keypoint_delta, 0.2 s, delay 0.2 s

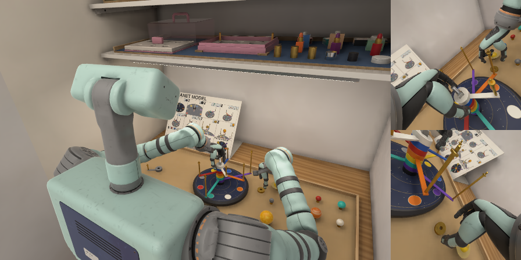R 238 677 779, 0 100 0, -4 0 100, 30, tips 13 10 104, 13 69 105, 5 36 63. L 65 609 822, 18 97 -14, -65 2 -76, 32, tips 13 -9 104, 12 -70 105, 6 -36 62. Base. Camera 737, -3 48 88, 100 6 0

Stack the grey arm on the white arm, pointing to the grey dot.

R500500500500500505500500496t500500500i500500499m500500500 L494462504504500504498500498t499501500i500500500m500500500 B500500500
